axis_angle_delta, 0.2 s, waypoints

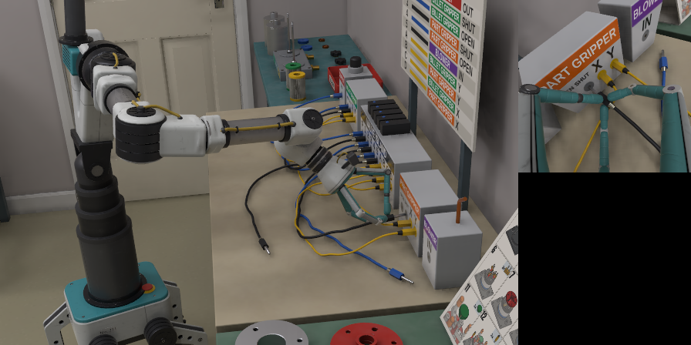R 529 -734 37, 54 -55 -64, -79 -8 -61, 11, tips 0 -10 167, 12 5 168, -12 6 169. Base. Camera -253 -1905 877, 33 83 -45, 91 -40 -6

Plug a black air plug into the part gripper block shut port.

position: 0.7 -0.2 0.2; rotation: 0.18 -0.80 -0.57 1.8; gripper: 0.0; thumb: 0.0 0.1 -0.1; index: -0.5 -0.1 -0.3; middle: 0.5 -0.2 -0.3
base: 0.0 0.0 0.0
